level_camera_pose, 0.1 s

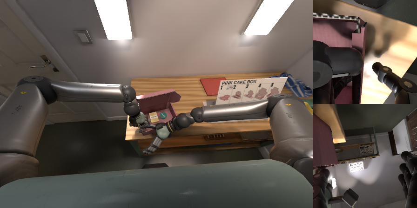R -63 582 183, -86 44 -26, 24 -10 -97, 126, tips 0 -75 144, 23 71 147, 0 71 147, -23 71 146. L -111 649 300, 3 100 8, -96 5 -28, 27, tips 0 23 145, 23 -21 146, 0 -22 147, -23 -21 146. Base. Head -4 54. Camera 1501, 0 81 59, 100 0 0
R484646296414544474524490403126t500500500i500500500m500500500r500500500 L472662325503600508404505472027t500500500i500500500m500500500r500500500 B500500500 E500500

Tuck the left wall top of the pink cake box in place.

R484642296414544473523487404126t500499500
